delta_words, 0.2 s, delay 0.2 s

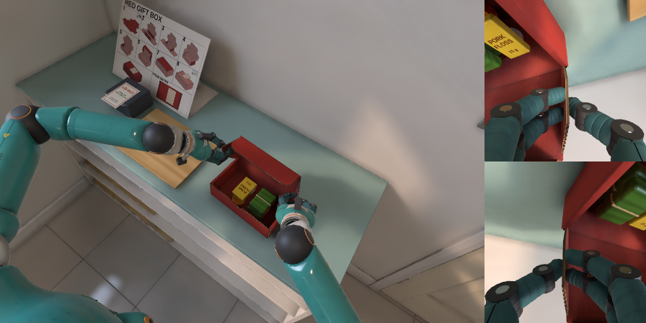R 189 678 344, 24 65 72, -97 12 22, 0, tips 0 -7 144, 12 6 145, -12 6 146. L -5 677 505, 65 65 38, -41 -12 90, 0, tips 0 7 145, 12 -6 146, -12 -6 147. Base. Camera 1645, 5 82 56, 100 -7 0

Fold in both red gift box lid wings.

R left 23 down 2 away 13 tipaway 6 cw 26 tipleft 8t500528481i500478487m500477487 L right 17 down 3 near 21 tipnear 6 ccw 26 tipright 7t500470480i500522488m500525486 B500500500
